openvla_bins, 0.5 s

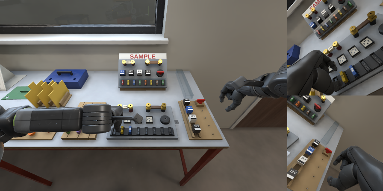R 326 34 476, 0 73 68, 1 -68 73, 20, tips 15 23 124, 15 71 126, 6 44 74, -10 41 66, -22 39 59. L -103 129 515, 0 73 68, 0 68 -73, 16, tips 15 -25 124, 15 -67 125, 7 -45 63, -10 -43 56, -22 -42 51. Base. Head 0 40. Camera 512, 0 -73 -68

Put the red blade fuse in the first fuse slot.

127 128 128 128 128 128 53 128 128 128 128 128 128 128 128 128 128 128 128 128 128 128 51 96 154 128 128 128 55 128 130 128 128 126 128 127 128 136 128 131 135 128 130 133 128 128 128 128 128
